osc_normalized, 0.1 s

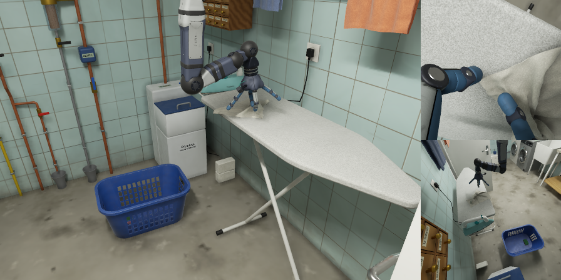R 240 -66 949, 13 -4 -99, 52 85 4, 30, tips 0 -23 147, 114 0 130, 0 23 147, -114 0 129. Base. Camera -684 -971 1466, 53 71 -47, 79 -61 -2

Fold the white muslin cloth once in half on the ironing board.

[0.065, 0.023, -0.033, 0.016, 0.020, -0.039, 0.59, 0.000, 0.000, 0.000, 0.000, 0.000, 0.000, 0.000, 0.000, 0.000, 0.000, 0.000, 0.000, 0.000, 0.000, 0.000]
